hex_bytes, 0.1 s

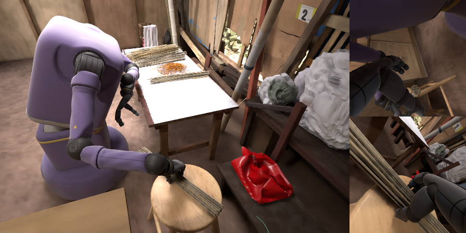R 4 714 491, 12 99 -9, 64 -1 77, 43, tips 19 9 106, 26 68 106, 7 67 106. L -232 624 772, 50 76 -42, 65 0 76, 83, tips 17 11 104, 26 -92 107, 7 -92 107. Camera 1187, 0 62 78, 100 0 0

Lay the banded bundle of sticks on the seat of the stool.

7B27E28257FC7F7800A9080080080080080080080080080080F8257AD800800800000800800800800800800800800800
